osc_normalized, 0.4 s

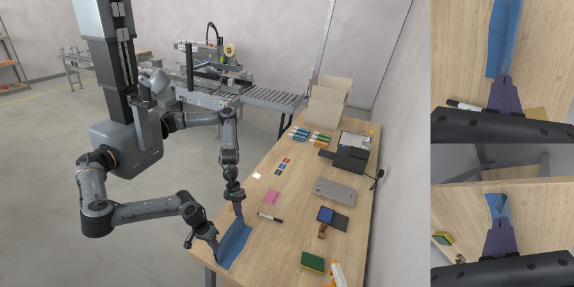R 580 -117 992, 37 20 -91, -92 0 -38, 2. L 578 102 991, 37 -21 -91, -93 1 -38, 2. Base. Camera 910 -649 1898, -45 72 -53, 85 53 0

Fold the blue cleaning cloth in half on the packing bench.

[-0.288, 0.005, -0.225, 0.007, -0.219, -0.007, 0.91, -0.288, 0.007, -0.230, -0.015, -0.228, 0.003, 1.00, 0.000, 0.000, 0.000]
